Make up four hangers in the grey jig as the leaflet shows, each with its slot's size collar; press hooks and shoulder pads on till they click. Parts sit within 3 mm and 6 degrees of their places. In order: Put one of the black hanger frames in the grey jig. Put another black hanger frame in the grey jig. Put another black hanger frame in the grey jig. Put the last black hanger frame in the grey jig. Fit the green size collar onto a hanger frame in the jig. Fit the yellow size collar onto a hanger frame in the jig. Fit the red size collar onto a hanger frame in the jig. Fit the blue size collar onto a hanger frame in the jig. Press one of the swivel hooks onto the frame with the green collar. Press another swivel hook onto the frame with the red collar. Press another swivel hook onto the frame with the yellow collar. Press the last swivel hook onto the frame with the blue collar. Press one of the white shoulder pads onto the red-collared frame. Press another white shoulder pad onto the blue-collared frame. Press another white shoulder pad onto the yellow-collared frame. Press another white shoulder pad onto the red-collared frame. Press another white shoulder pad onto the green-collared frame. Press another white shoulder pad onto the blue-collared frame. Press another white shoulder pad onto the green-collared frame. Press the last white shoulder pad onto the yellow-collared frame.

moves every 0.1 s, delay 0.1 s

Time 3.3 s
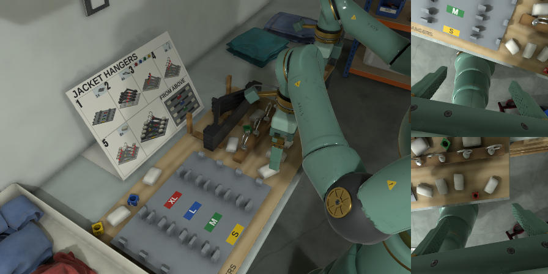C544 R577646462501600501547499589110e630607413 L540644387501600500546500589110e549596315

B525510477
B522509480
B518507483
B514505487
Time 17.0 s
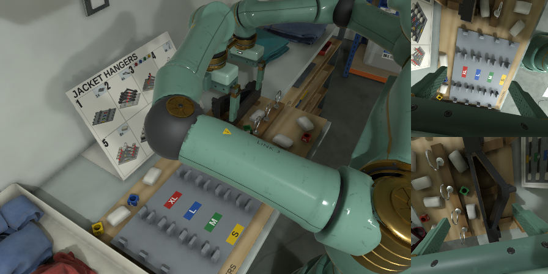C544 R525658475499600501416498554110e596605486 L500635411500600499584500446110e487584340

R500500500e499506503 Le498505501
Re499506503 L500501499e498505501
Re499505502 Le499503500
Re499505502 Le499504501
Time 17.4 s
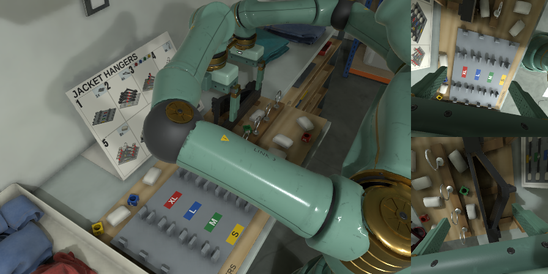C544 R525658475499600501416498554110e596607487 L500635411500600499584499446110e486586341

R500500499e499504502 Le499503501
Re499504502
hold
hold
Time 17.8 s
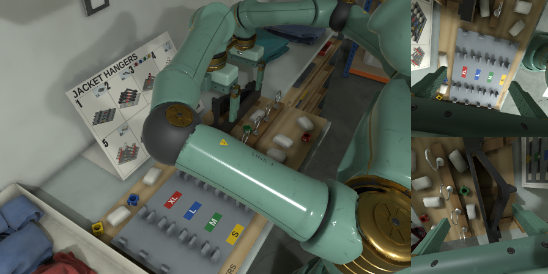C544 R525658475499600501416499554110e596609488 L500635411500600499584499446110e486587341

hold
hold
R500501500
hold
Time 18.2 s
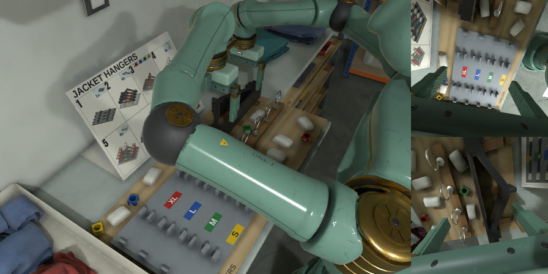C544 R525658475499600501416499554110e596609488 L500635411500600499584499446110e486587341

hold
R500509499500500500460
R500519500500500500460
R500529500500500500460
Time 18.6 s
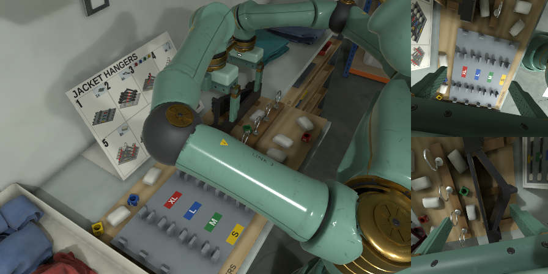C544 R524661475499600501416499554086e595610488 L500635411500600499584499446110e486587341

R500534500500500500460
R501528499500500500468
R501517499
R501507500
